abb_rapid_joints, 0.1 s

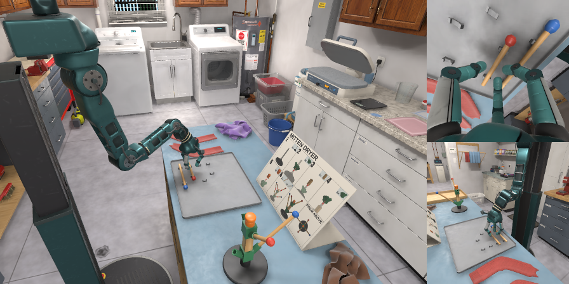R joints -18 6 99 -22 -72 -145, 463 83 59, 0 0 -100, -96 29 0, 29, tips 0 -33 153, 16 9 151, -15 9 153. Torso joints 806. Base. Camera 7 -872 834, 45 73 -52, 85 -52 1
MoveAbsJ [-18.0,5.9,99.3,-22.4,-72.1,-144.8], vmax, fine, tool0;
g_MoveTo 29.1;
Set_thumb [0.0,-33.0,152.6];
Set_index [15.9,9.2,151.3];
Set_middle [-14.9,8.6,152.7];
Set_torso [806.5];
Set_base [0.0,0.0,0.0];

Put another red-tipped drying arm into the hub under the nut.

MoveAbsJ [-18.0,5.7,96.1,-22.9,-68.9,-143.3], vmax, fine, tool0;
g_MoveTo 29.3;
Set_thumb [0.0,-33.5,152.7];
Set_index [15.6,9.6,151.4];
Set_middle [-14.6,8.6,152.6];
